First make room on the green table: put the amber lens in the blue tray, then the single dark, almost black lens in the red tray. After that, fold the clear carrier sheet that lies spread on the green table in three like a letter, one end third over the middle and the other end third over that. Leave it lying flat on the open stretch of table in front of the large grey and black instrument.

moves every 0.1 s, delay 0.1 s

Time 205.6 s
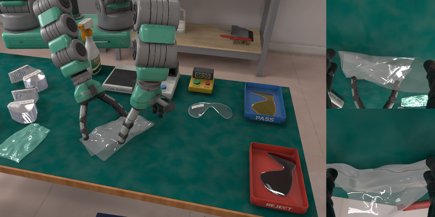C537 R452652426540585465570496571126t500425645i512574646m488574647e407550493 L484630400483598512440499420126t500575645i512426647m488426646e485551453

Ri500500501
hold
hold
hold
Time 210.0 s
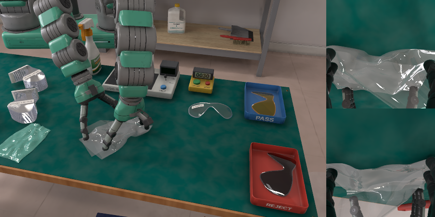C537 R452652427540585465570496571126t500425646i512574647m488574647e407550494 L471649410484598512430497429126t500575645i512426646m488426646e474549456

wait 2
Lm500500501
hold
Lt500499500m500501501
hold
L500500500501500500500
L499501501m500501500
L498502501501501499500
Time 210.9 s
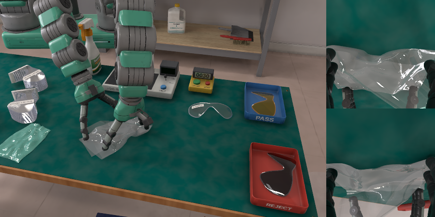C537 R452652427540585465570496571126t500425646i512574647m488574647e407550494 L471648410484598513430498429126t500575645i512426646m488426647e475549456

L497503502502501498500
L496504502502501498500
Rt500499499 L496504502502501499500
L497504502502501499500
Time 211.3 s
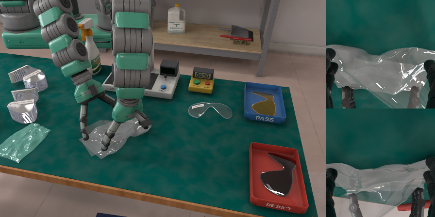C537 R452652427540585465570496571126t500425646i512574647m488574647e407550494 L470649411486598515429501430126t500575645i512426646m488426647e473550455

L497504503502500499500m500500499
R500501500 L497505503502500499500
L498504502
L498503501501500499500t500501500
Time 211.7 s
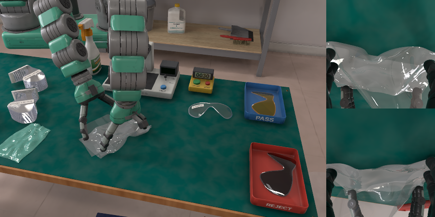C537 R452653427540585465570496571126t500424645i512574647m488574647e407550493 L469651412488598518428504430126t500575645i512426646m488427646e472551454

Rt500500501
Lm500500501
Ri500501500
Lt500500501
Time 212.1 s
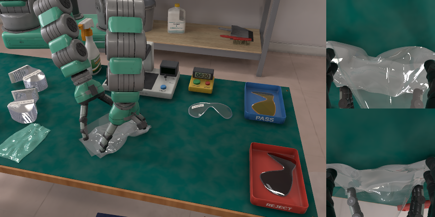C537 R452652427540585465570496571126t500424645i512574647m488574647e407550494 L469651412488598519429505430126t500575645i512426646m488426646e471552454

Ri500501500
Ri500499500
Ri500499500
hold
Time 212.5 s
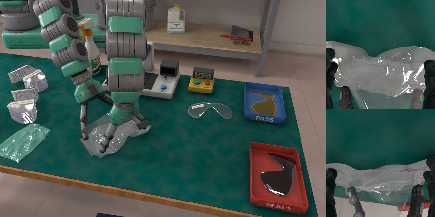C537 R452652427540585465570496571126t500425646i512575647m488574647e407550494 L469651412488598519429505430126t500576646i512426646m488426647e471552454

Rt500500499 Lt500500499
Li500500501
Rt500501499
Rt500501500 Lt500499499
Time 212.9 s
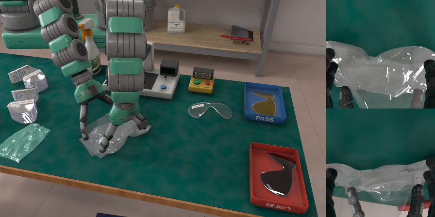C537 R452653427540585465570496571126t500425645i512574646m488574647e407550494 L469651412488598519429505430126t500575646i512426646m488426647e471552454

Li500501500
L501499500t500497500i500504500m500503500
Rt500501501 L502495499499500501500t500492501i500509500m500508500
L502491498t500487501i500511500m500511500
L503487497499500501500t500488500i500510499m500510499
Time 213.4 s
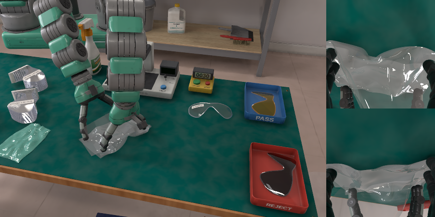C537 R452653427540585465570496571126t500424645i512574646m488574647e407550493 L469651412488598518428504430125t500572645i512430647m488430647e471551454

L503486497498500501500t500492499i500510499m500510499
L503486496498501502500t500494499i500511499m500510499
Rt500502501 L502486496498503502500t500495500i500512500m500512500
L502487495499504501500t500495500i500513500m500512500
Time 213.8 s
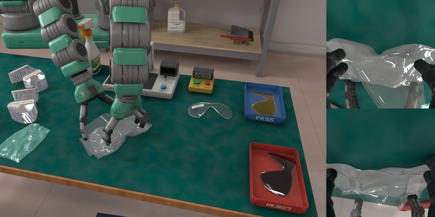C537 R452653427540585465570496571126t500425645i512574646m488574647e407550494 L470645411486598516428501431099t500559645i512443646m488444646e473548455

L502488494499505501500t500494500i500513500m500513500
L501490493499505501500t500492500i500512500m500512500e505502500
L501490494499505501500t500491500i500511500m500505500e505502500
L500492496499504501500t500491500i500505500m500505500e504501500
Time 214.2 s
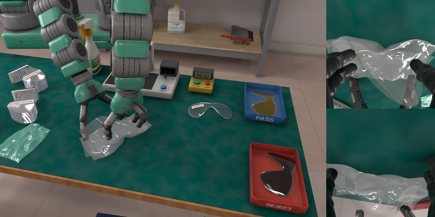C537 R452653427540585465570496571126t500425645i512574646m488574647e407550494 L471640408486598515424499435077t500552645i512457646m488458646e474547455

L500493497499503501500t500491500i500504500m500504500
L501496497t500491500m500504500
L501499498500501500500t500496500i500506500m500506500
Lt500484498i500517498m500516498
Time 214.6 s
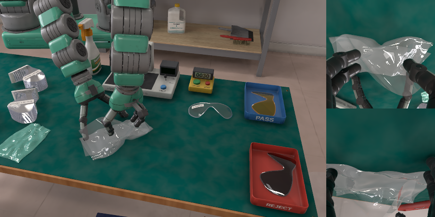C537 R452653427540585465570496571126t500425645i512574646m488574647e407550494 L471637407486598515421498439061t500541645i512463646m488463646e475547455

Lt500497500i500500501m500501500
Li500496500m500496500
Lm500492501
Li500496500
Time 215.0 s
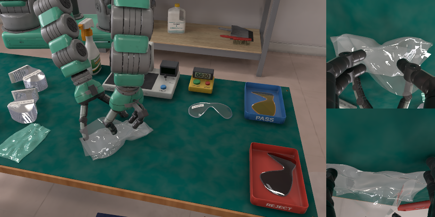C537 R452653427540585465570496571126t500425645i512574646m488574647e407550494 L471637407486598515420498439049t500534645i512469647m488469646e475547455

hold
R500500501 L498500500500501500500t500496500i500504500m500504500
R499497502 L495498500501504499500t500495500i500505500m500505500
R498492504 L490496499501507499500t500495500i500505500m500505500
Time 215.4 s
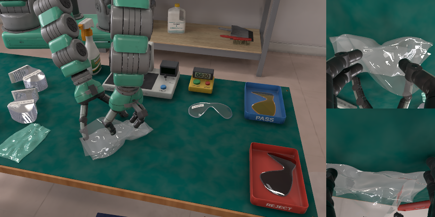C537 R452652427540585465570496571126t500425646i512574646m488574647e407550494 L471637407486598515420498440051t500535645i512466647m488466647e475547455

R496488507500503499500t500500501 L486495498502510499500t500498500i500501500m500501500
R495487511500505499500t500499500 L483494498503512498500t500492498i500506499m500506499
R494486514499507500500 L482494497502513497500t500498500i500503500m500503500e481505492
R494485517499508500500e513485529 L482495500503512498500t500493499i500506499m500506499e477499493
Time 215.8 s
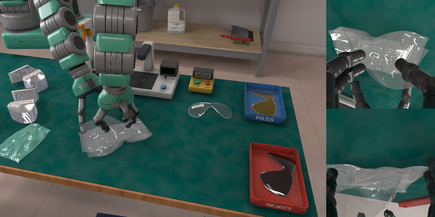C537 R450648430540584464573495568126t500425646i512574646m488574647e408548499 L465635406491598520412502453040t500528645i512471646m488471646e471549453

R493486519499509500500e513485529 L484498504503510498500t500501501i500500501m500500501e475494495
R493488518499509500500e511488529 L486501507503508497500i500499500m500499500e476493498
R495489513499507500500 L488503510502506497500t500503501
R496493509499505500500 L490505510502504497500i500499500
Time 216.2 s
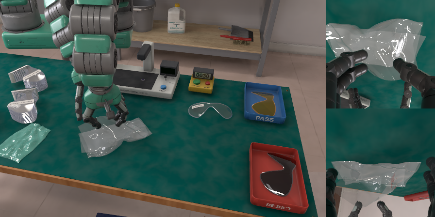C537 R448642437536583457581495559126t500425646i512574646m488574647e413543512 L459635408498597525406506466038t500528645i512473647m488472647e461548451

L492507509
L494510509
R500500501 L496510508500499500500
L496510506500498500500
